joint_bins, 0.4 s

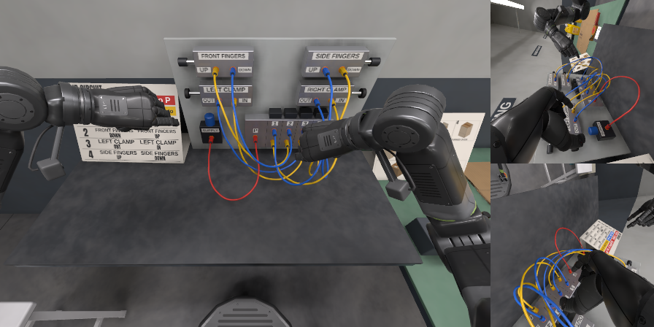R joints 45 38 -24 132 60 -99 -51, 422 -171 271, 67 -22 -71, 0 95 -30, 37, tips 15 11 124, 15 83 125, 6 44 74, -10 40 66, -21 39 60. L joints 42 53 -14 124 85 -72 -52, 443 195 335, 67 -11 -73, 0 99 -15, 38, tips 15 -10 124, 15 -83 126, 7 -44 74, -10 -40 66, -22 -40 59. Torso joints 378. Base. Head 0 48. Camera 71 1 619, 67 0 -74, 0 -100 0

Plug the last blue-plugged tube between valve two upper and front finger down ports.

107 148 174 140 168 135 128 99 128 128 128 128 128 128 128 128 128 128 128 128 128 128 128 112 135 139 128 135 135 119 100 128 128 128 128 128 128 128 128 128 128 128 128 128 128 128 129 128 128 128 128 128
